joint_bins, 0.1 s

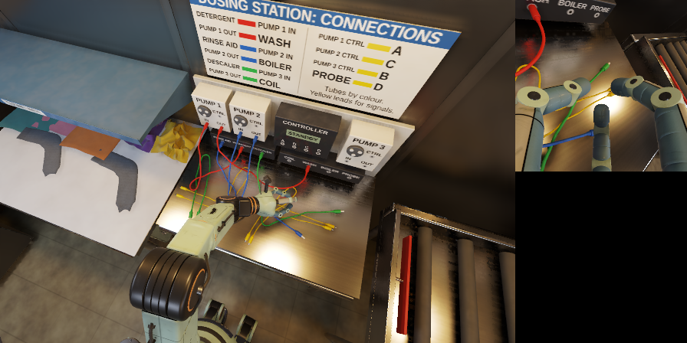R joints -8 18 119 80 -50 42, 548 -107 1076, 59 -67 -45, -70 -70 12, 25, tips 0 -21 147, 18 10 146, -18 11 146. Torso joints 280. Base. Camera 199 -141 1909, 44 20 -88, 38 -93 -2

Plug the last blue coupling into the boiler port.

129 133 123 142 123 122 45 128 128 128 128 128 128 128 128 128 128 128 128 128
